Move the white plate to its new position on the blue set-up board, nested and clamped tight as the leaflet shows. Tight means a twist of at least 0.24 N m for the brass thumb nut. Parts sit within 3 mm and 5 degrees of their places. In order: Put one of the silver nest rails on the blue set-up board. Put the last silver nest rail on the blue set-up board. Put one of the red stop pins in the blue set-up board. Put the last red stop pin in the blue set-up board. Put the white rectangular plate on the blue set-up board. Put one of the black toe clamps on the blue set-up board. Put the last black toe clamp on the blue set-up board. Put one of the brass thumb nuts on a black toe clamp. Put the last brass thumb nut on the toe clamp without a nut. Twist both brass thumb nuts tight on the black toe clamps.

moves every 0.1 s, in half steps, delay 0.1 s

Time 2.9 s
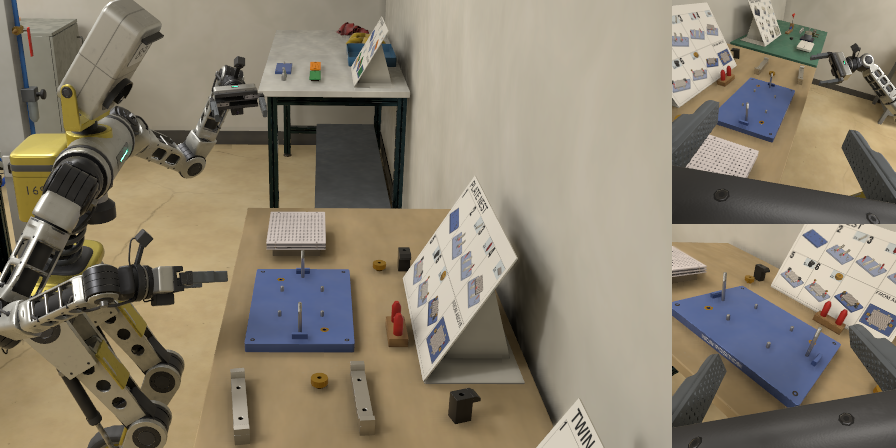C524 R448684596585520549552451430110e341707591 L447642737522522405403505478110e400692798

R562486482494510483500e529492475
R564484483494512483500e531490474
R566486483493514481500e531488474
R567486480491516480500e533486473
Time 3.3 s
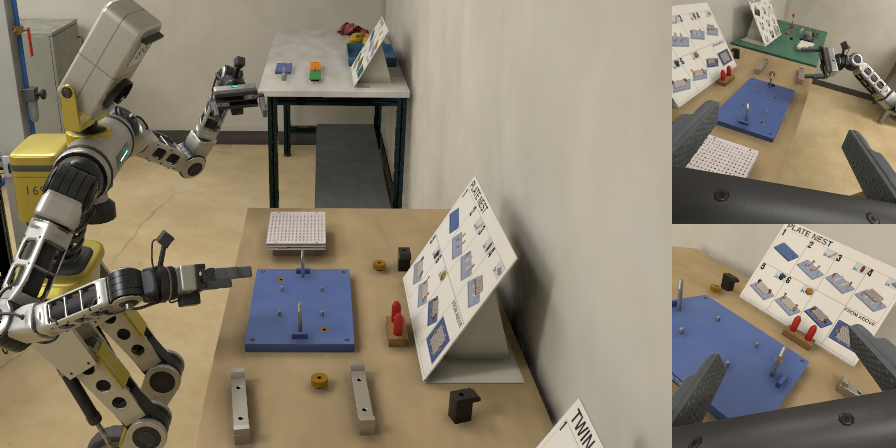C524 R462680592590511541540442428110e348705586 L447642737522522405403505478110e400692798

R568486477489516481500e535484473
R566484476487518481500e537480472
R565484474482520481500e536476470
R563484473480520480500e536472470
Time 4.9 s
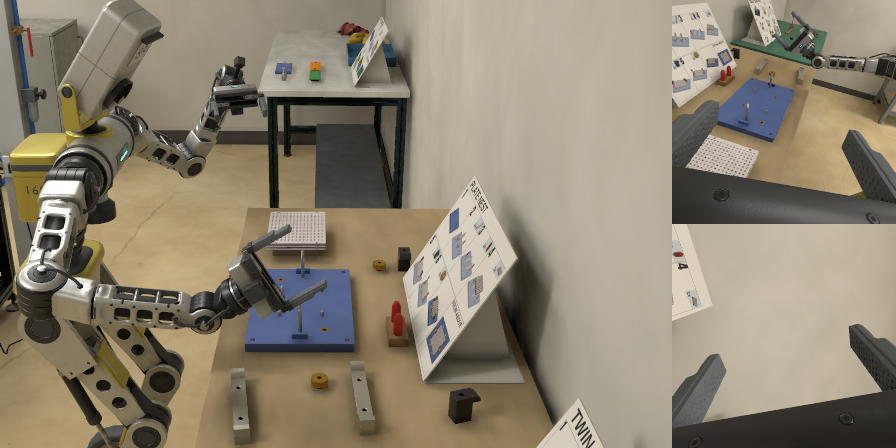C524 R493654565583444503445418514110e376672562 L447642737522522405403505478110e400692798

R438434533427502452500e507444491
R435450568424488455500e502458495
R441478589428478464500e506478498
R448506597435474472500
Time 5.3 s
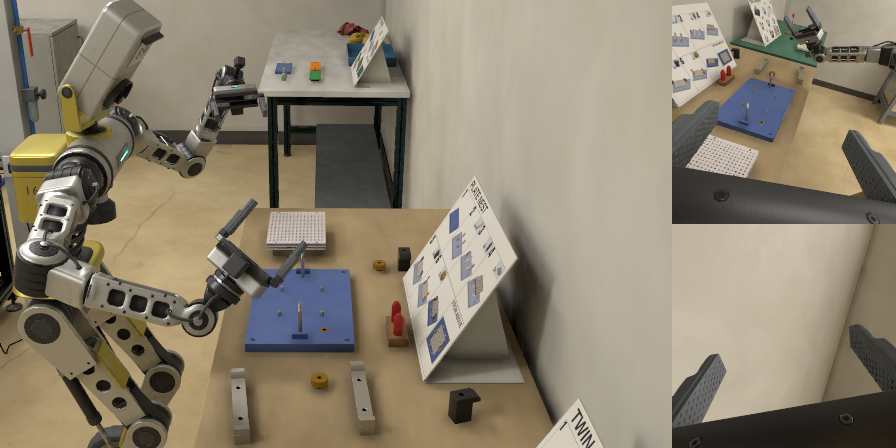C524 R479642574560431540422459547110e377661560 L447642737522522405403505478110e400692798

R455524595439472479500
R460538591441472485500
R462550584443472489500
R463558575443474491500e511502500
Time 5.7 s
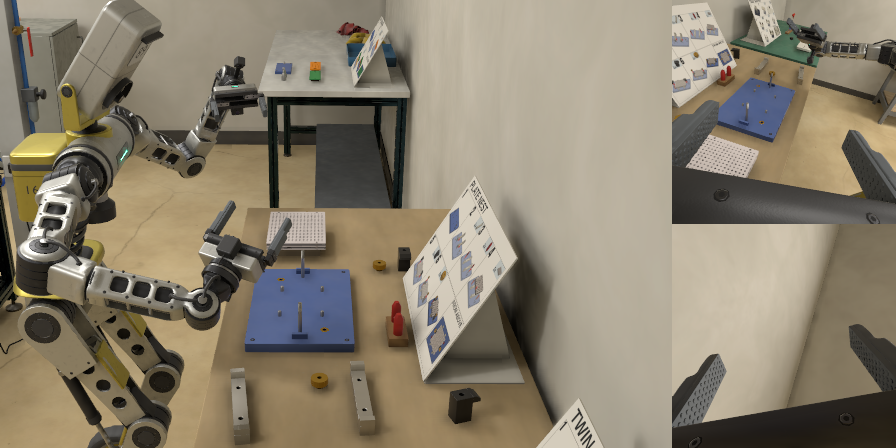C524 R470648594539452578409493541110e378660560 L447642737522522405403505478110e400692798

R467566561443474491500e511498500
R468570548443476491500
R472574534442478493500
R476580521443480495500
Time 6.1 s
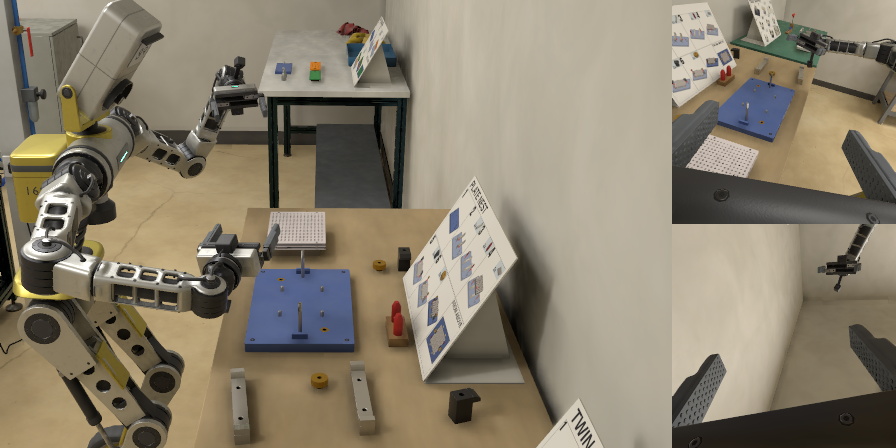C524 R462663607520488597403513521110e380659560 L447642737522522405403505478110e400692798

R479578507443482495500
R483578495443484495500
R486574484444484497500e509494501
R490570472444486497500
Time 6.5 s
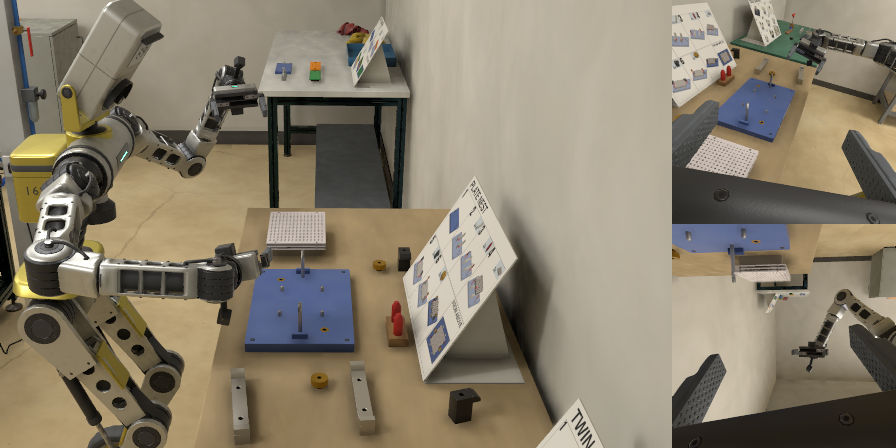C524 R458680608507530595402522500110e382660561 L447642737522522405403505478110e400692798

R495564462446490496500
R498558454446492498500
R502550446446494498500
R505542439448496497500
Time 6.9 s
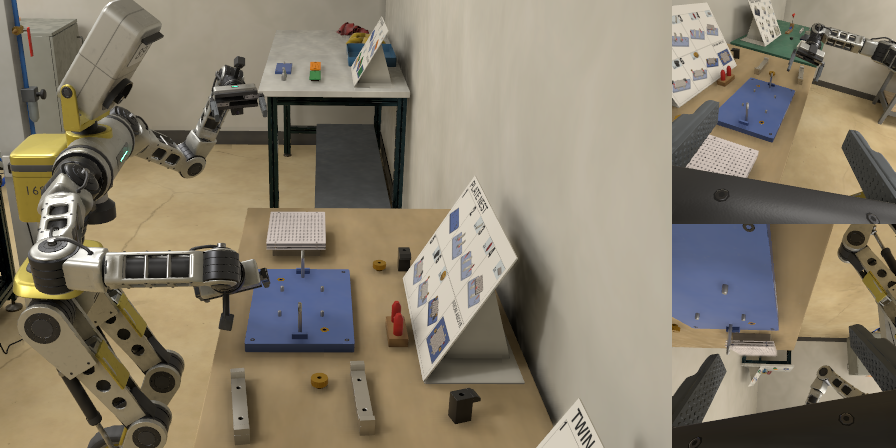C524 R457693598501566575403520484110e384660561 L447642737522522405403505478110e400692798

R507534436451498499500e509494501
R508526433453498498500e509492501
R509518431453500498500e504492501
R509510431455502499500e507496502
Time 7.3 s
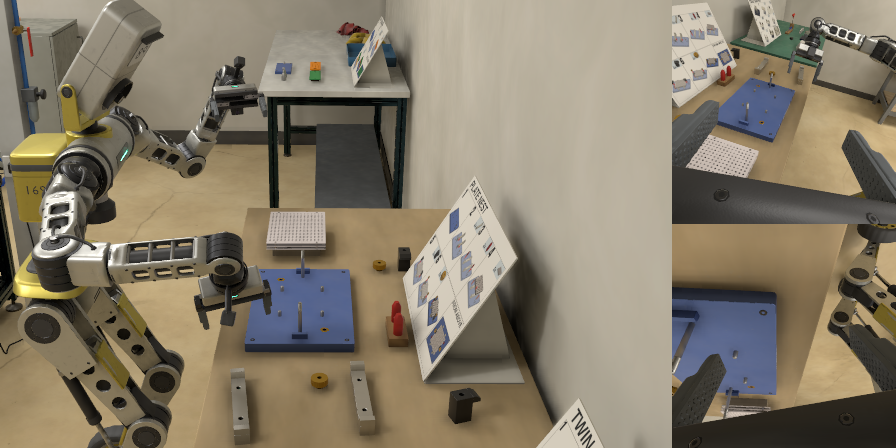C524 R459700584501589546404514476110e386659562 L447642737522522405403505478110e400692798

R510502433457504499500e504494501
R510496435459504498500
R509490435461504499500
R508488440465506498500
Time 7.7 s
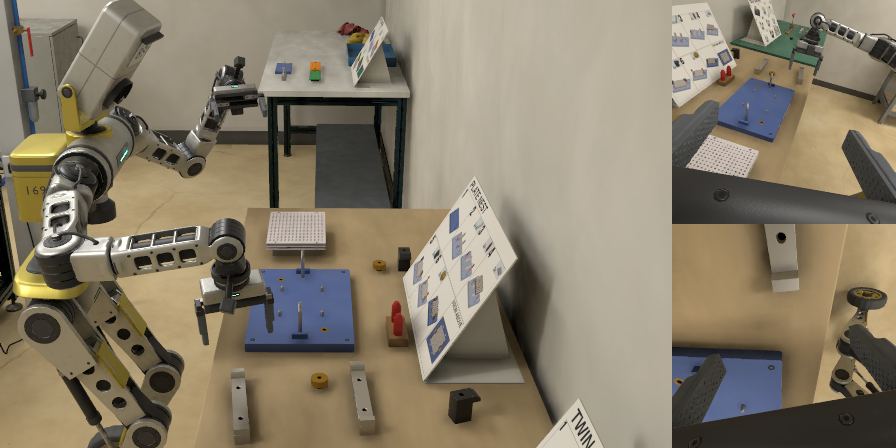C524 R461700569503599515403507475110e388657562 L447642737522522405403505478110e400692798

R507484442467506497500
R506480447470506498500
R506480453471506498500
R505478456473506497500
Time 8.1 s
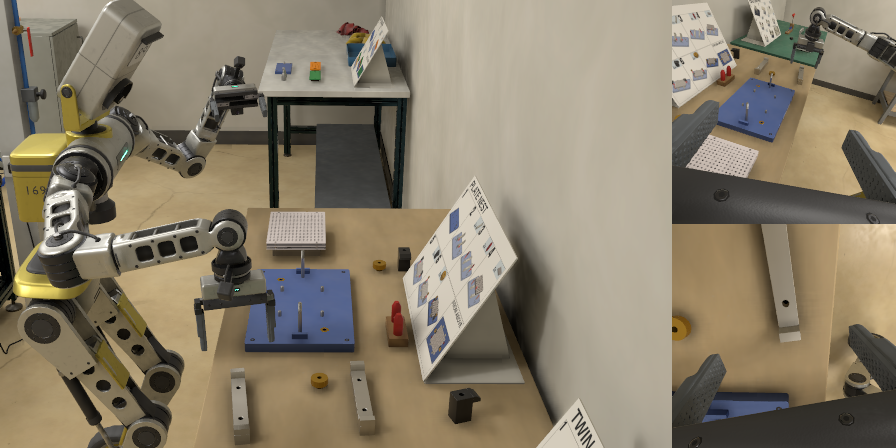C524 R462696557504599491402502479110e389657562 L447642737522522405403505478110e400692798

R503478461476506498500
R502480465478506499500e502492499
R502480471482504498500e500492500
R501482474484504497500e499492498
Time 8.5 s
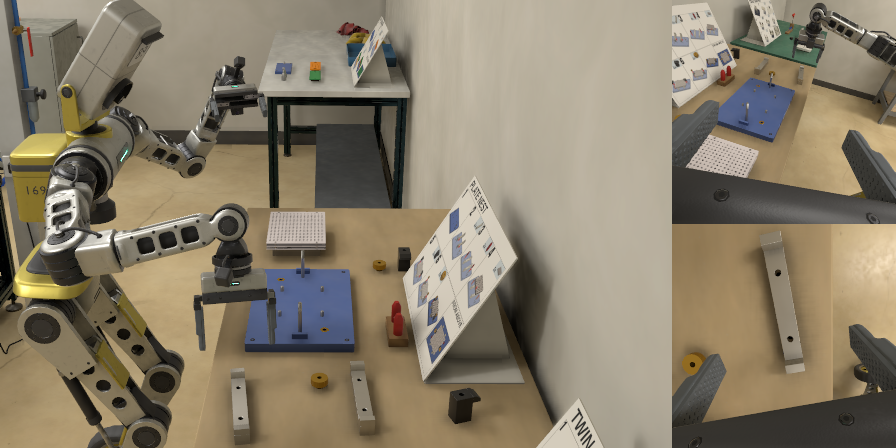C524 R463692548505596473402500483110e390656562 L447642737522522405403505478110e400692798

R501486478487504498500e500496500
R500486483491502499500
R500490489493502498500
R500494494496502499500
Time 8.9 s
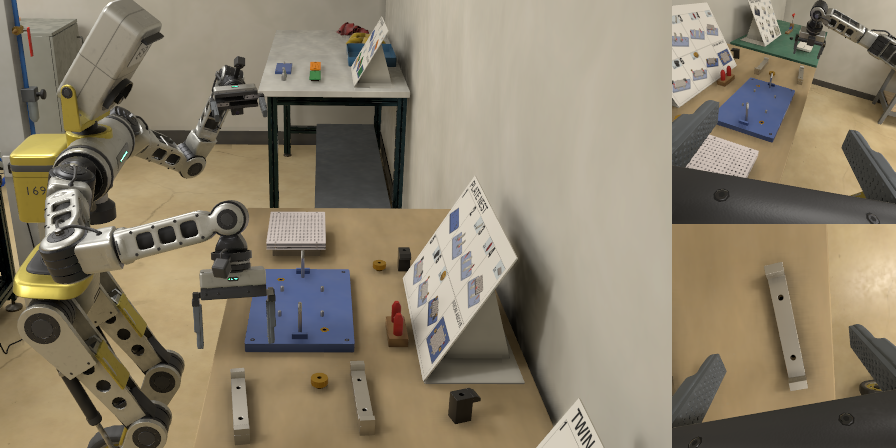C524 R463688544505593465401500485110e390655562 L447642737522522405403505478110e400692798

R501498496
R502500499498500501500
R500500500
hold
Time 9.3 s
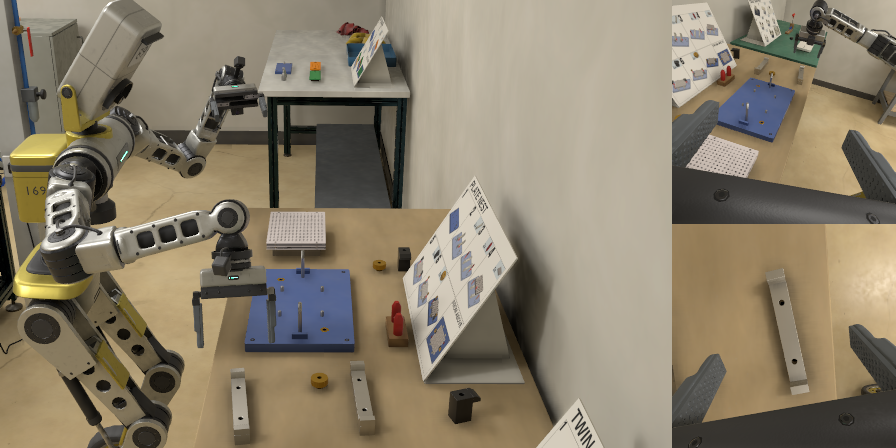C524 R463688543505593463401500486110e390655562 L447642737522522405403505478110e400692798

hold
R500516500502500499460
R500532500502500499460
R500552500500500500460
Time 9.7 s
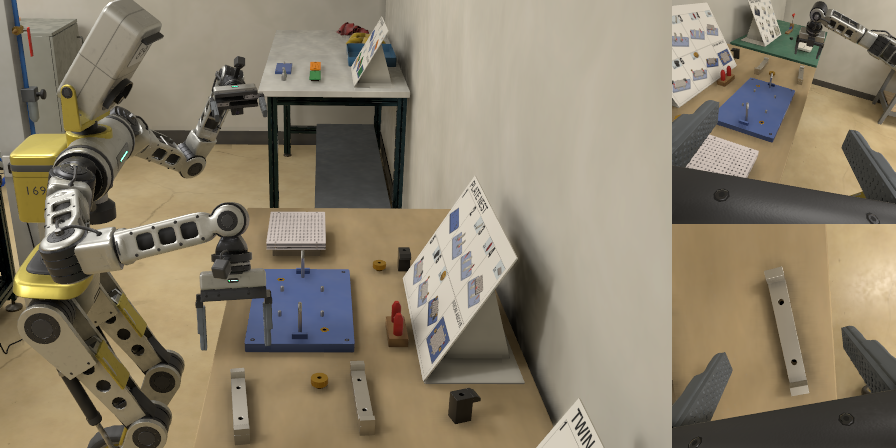C524 R463690543505593463401500486083e390655562 L447642737522522405403505478110e400692798

R498566501500500500482
R498570501
R500562500
R500548500
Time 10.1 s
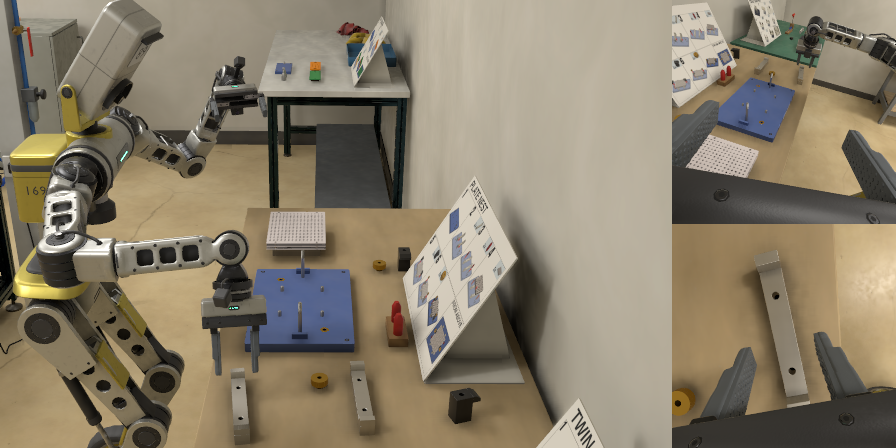C524 R463704543505593463401500486052e388657562 L447642737522522405403505478110e400692798

R500534500
R500516500
hold
R500500500
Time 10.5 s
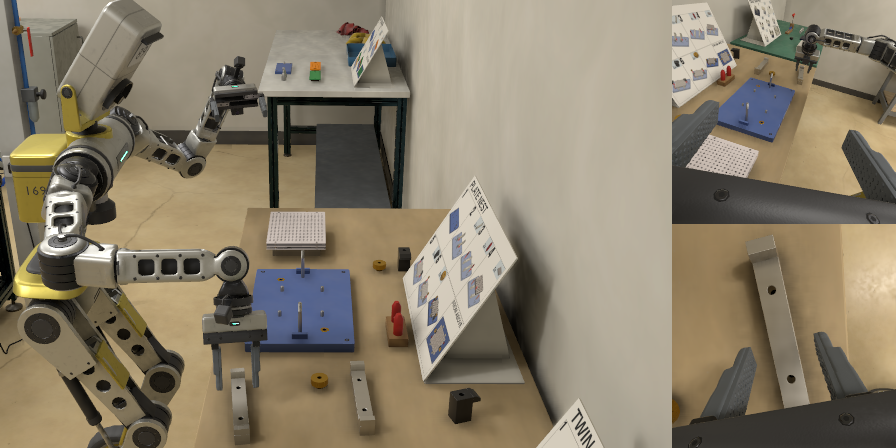C524 R463710543505593464401500486052e388658562 L447642737522522405403505478110e400692798

hold
R500502500
R501510496
R503522490498500501500
R504530488
R504534488
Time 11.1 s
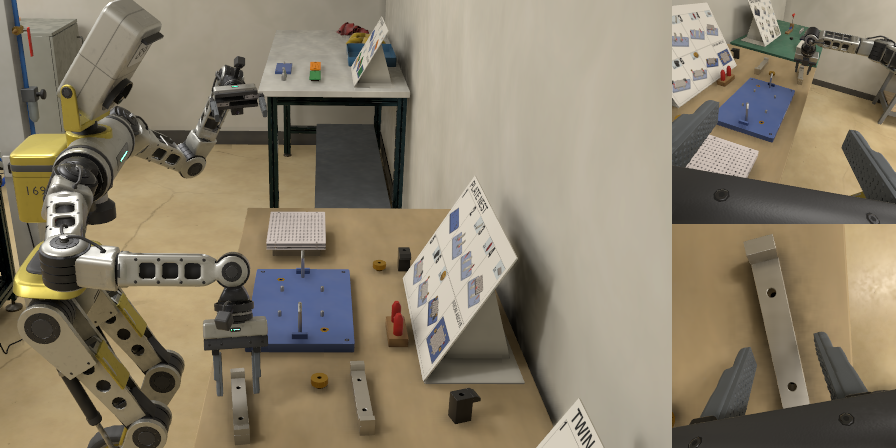C524 R463714542505593463401500486052e388659562 L447642737522522405403505478110e400692798

R502528489
R502518493
hold
hold
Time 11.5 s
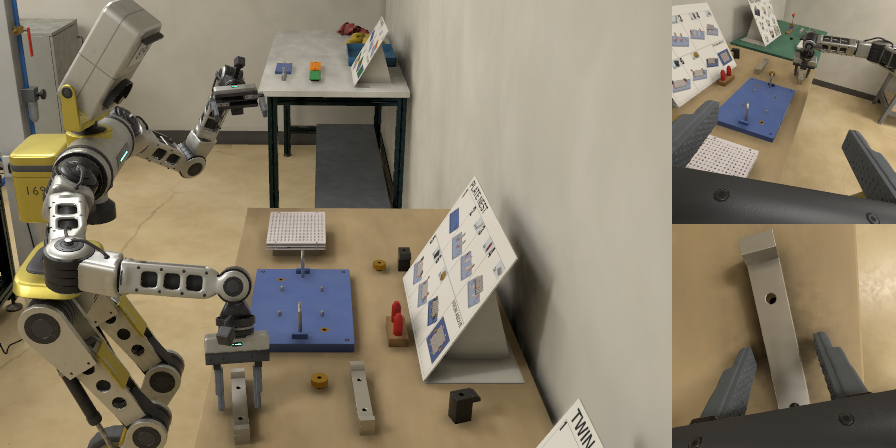C524 R464719540505593463401500486052e389660563 L447642737522522405403505478110e400692798

R500500500500500500460
R500500500500500500460
R500500500500500500460
R500500500500500500474
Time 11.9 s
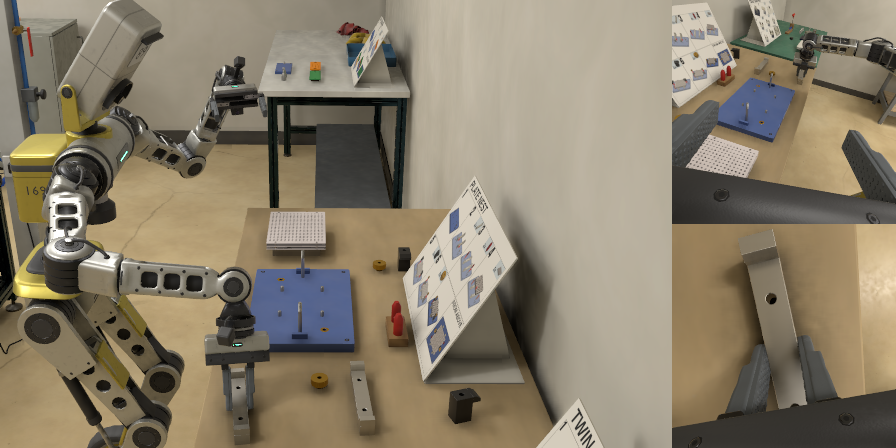C524 R464719540505593463401500486026e389660563 L447642737522522405403505478110e400692798

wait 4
R502486506500496500500
R504470518503490501500
R514456544505478502500
R523450570506464504500
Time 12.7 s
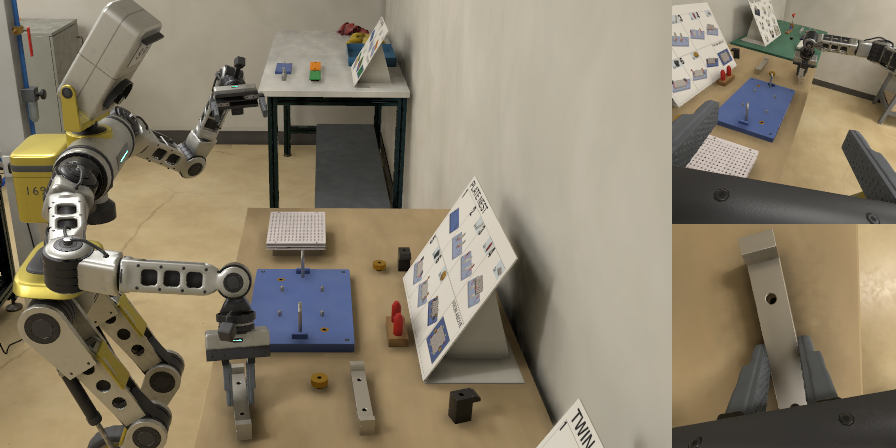C524 R464716541506593464402499482026e389660562 L447642737522522405403505478110e400692798

R531452591508452504500
R533454603508446504500
R534456607507442502500
R537458608505442502500
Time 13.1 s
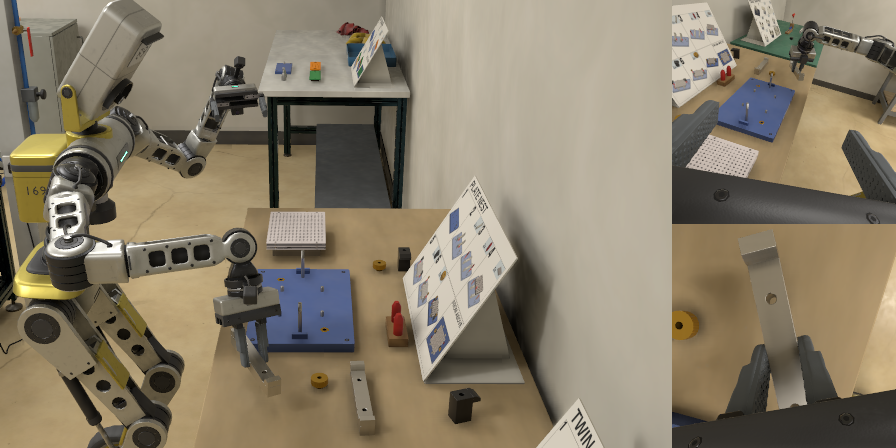C524 R470706560514595472414498450026e392659563 L447642737522522405403505478110e400692798

R535460609504442501500e537498514
R535460609503442497500e540492515
R534462605501442496500e541500519
R533468603500444494500e542504521
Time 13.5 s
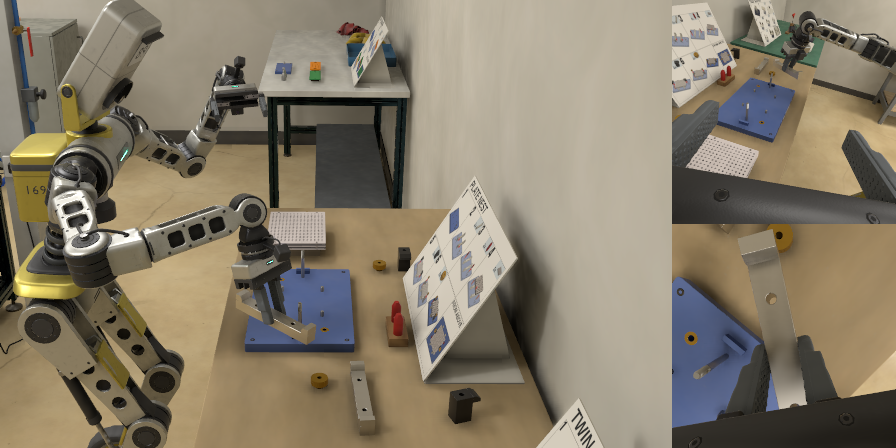C524 R478697584524596484444500417026e399658566 L447642737522522405403505478110e400692798

R532484599500448494500e540502522
R531498593497452492500
R526520578497458492500
R518540562497468492500
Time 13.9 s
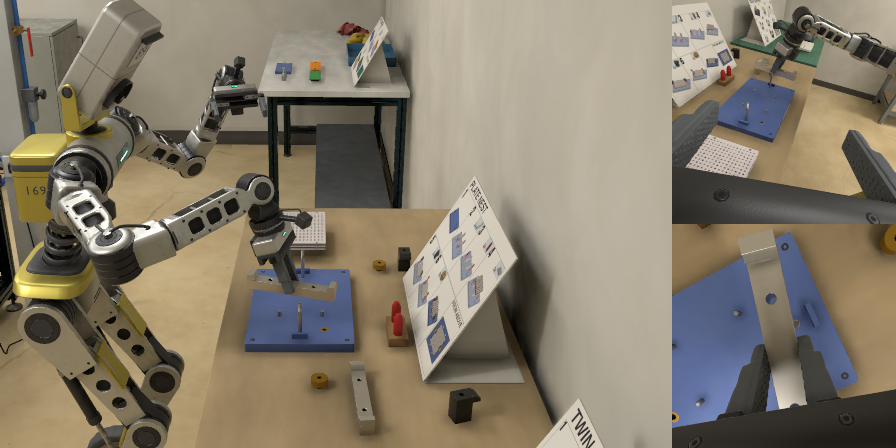C524 R486693606533594495482501402026e409660571 L447642737522522405403505478110e400692798

R512552538498480494500
R507554521499488498500
R503548508
R499534503
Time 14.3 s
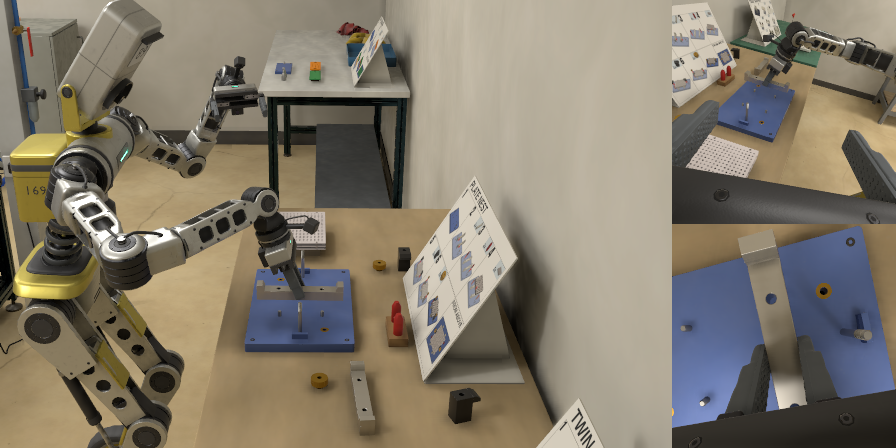C524 R489704616537593499500499400026e411664574 L447642737522522405403505478110e400692798

R498516501501500497500
hold
R500498500500500500500
hold
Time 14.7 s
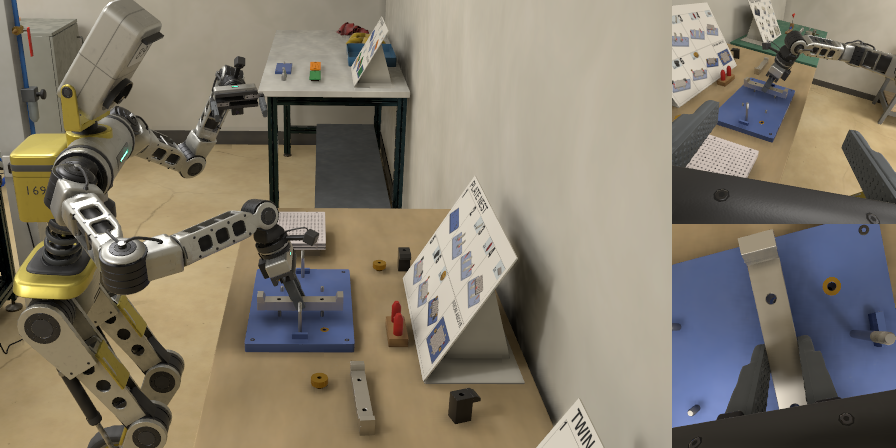C524 R489709616538593500501500400026e410666573 L447642737522522405403505478110e400692798

R500500500
R499502498
R501508497
R502510499
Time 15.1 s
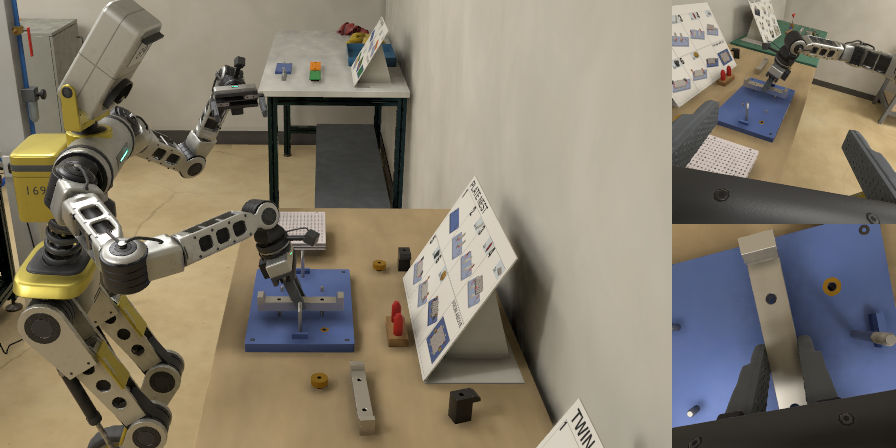C524 R489709616537593500501500400026e410666573 L447642737522522405403505478110e400692798

R500510500
R498508501
R500508500
R500512500
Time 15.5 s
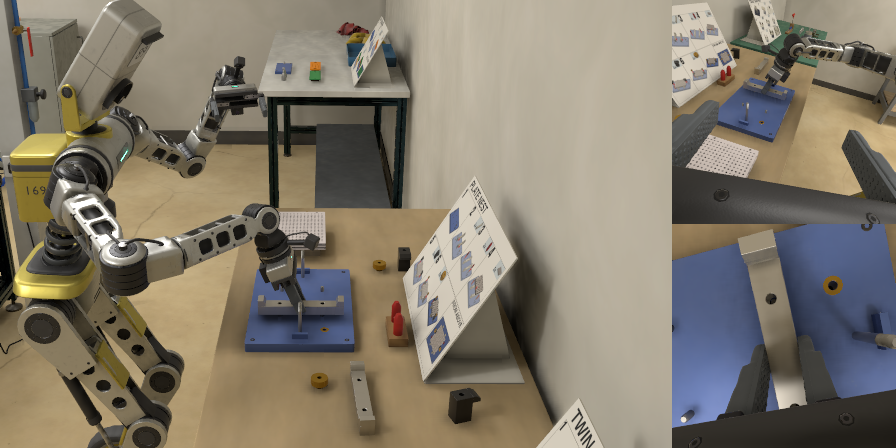C524 R489712616537593500501500400026e410666573 L447642737522522405403505478110e400692798

R500510500
R500508500
R500504500
hold
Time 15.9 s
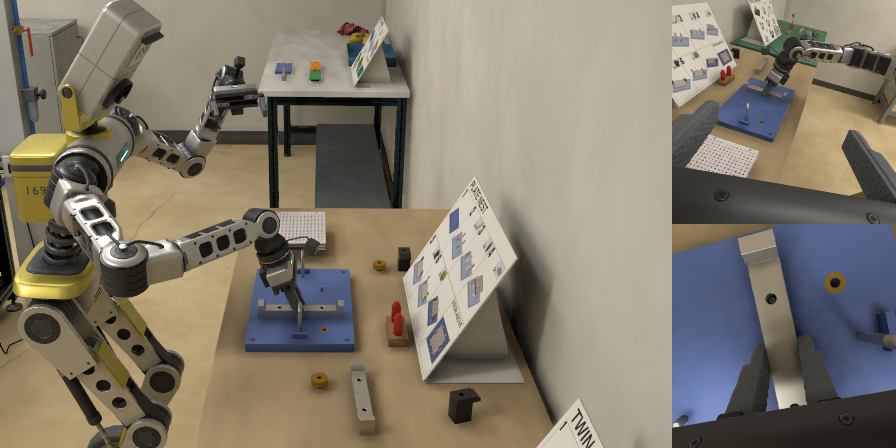C524 R489714616538593500501500400026e410667573 L447642737522522405403505478110e400692798

hold
R500498500
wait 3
R500500500500500500516
hold
hold
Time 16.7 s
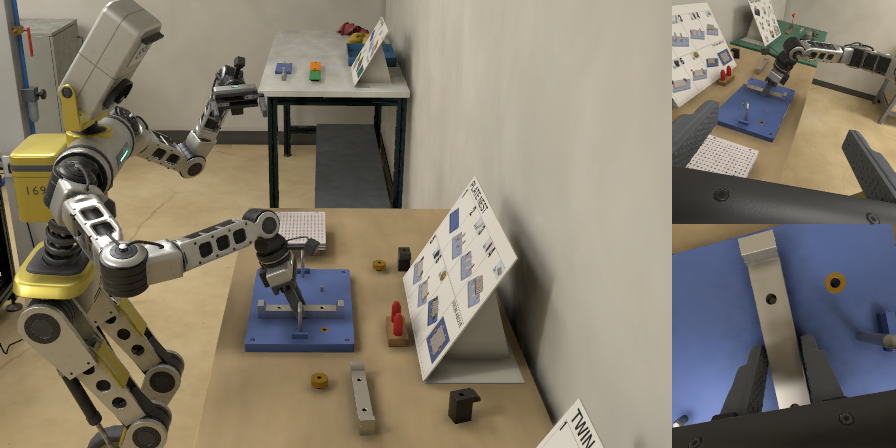C524 R489714616538593500501500400041e410667573 L447642737522522405403505478110e400692798

hold
R500498500
R500484500
R500464500
R500440500
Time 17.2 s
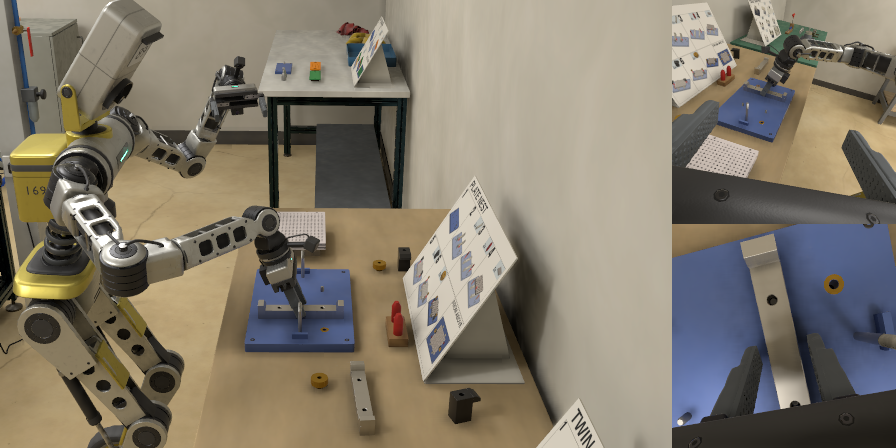C524 R489711616538593500501500400042e410667573 L447642737522522405403505478110e400692798

R500422500
R500416500
R500426500
R502446499
